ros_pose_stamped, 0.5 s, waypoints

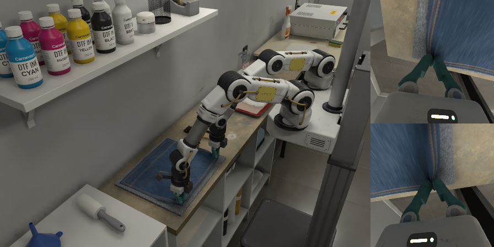R 349 245 45, 1 2 -100, 3 -100 -2, 2. L 338 554 45, 1 2 -100, 3 -100 -2, 2. Camera -163 1255 961, 46 -69 -55, -84 -54 -3
right_pose: {position: {x: 0.3490, y: 0.2451, z: 0.0454}, orientation: {x: -1.000, y: -0.014, z: -0.006, w: 0.012}}
right_gripper: {position: 0.0021}
left_pose: {position: {x: 0.3380, y: 0.5539, z: 0.0455}, orientation: {x: -1.000, y: -0.014, z: -0.007, w: 0.011}}
left_gripper: {position: 0.0016}

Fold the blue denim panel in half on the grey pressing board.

right_pose: {position: {x: 0.3547, y: 0.2469, z: 0.1547}, orientation: {x: -0.995, y: -0.014, z: -0.055, w: 0.077}}
right_gripper: {position: 0.0044}
left_pose: {position: {x: 0.3438, y: 0.5521, z: 0.1547}, orientation: {x: -0.995, y: -0.014, z: -0.059, w: 0.076}}
left_gripper: {position: 0.0005}
